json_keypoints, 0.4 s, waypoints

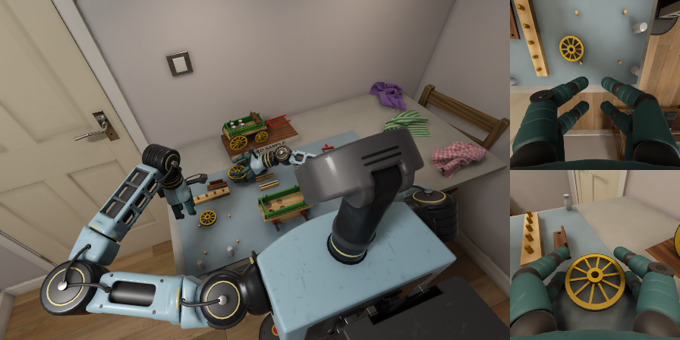R 637 89 839, 38 85 -38, 91 -41 0, 54, tips 19 -39 131, 19 31 131, -19 48 131, -19 -48 131. L 402 297 985, 0 0 -100, -100 2 0, 15, tips 19 15 131, 19 -16 131, -19 -16 131, -19 16 131. Base. Camera -100 190 1629, 66 -16 -74, -33 -94 -8
{"right": {"points": [591.3, -12.5, 884.3, 602.9, 104.1, 839.3, 670.1, 74.2, 839.2], "thumb": [19.0, -38.8, 131.1], "index": [18.6, 31.0, 130.9], "middle": [-18.6, 48.1, 131.0], "ring": [-18.6, -48.2, 131.1]}, "left": {"points": [401.8, 297.2, 1104.8, 384.1, 297.5, 984.8, 419.1, 296.7, 984.8], "thumb": [18.6, 15.3, 130.7], "index": [18.6, -15.9, 131.1], "middle": [-18.6, -15.8, 130.6], "ring": [-18.6, 15.7, 130.9]}, "base": [0.0, 0.0, 0.000]}

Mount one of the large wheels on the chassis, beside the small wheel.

{"right": {"points": [591.4, -11.9, 907.0, 592.2, 109.5, 862.0, 681.0, 69.9, 861.9], "thumb": [18.9, -47.0, 131.4], "index": [18.6, 46.6, 130.6], "middle": [-18.6, 45.4, 130.6], "ring": [-18.6, -45.5, 130.8]}, "left": {"points": [401.9, 297.2, 1104.7, 384.3, 297.7, 984.7, 419.2, 296.9, 984.7], "thumb": [18.6, 16.0, 130.7], "middle": [-18.6, -15.9, 130.6], "ring": [-18.6, 15.8, 130.8]}, "base": [-0.1, 0.2, 0.000]}
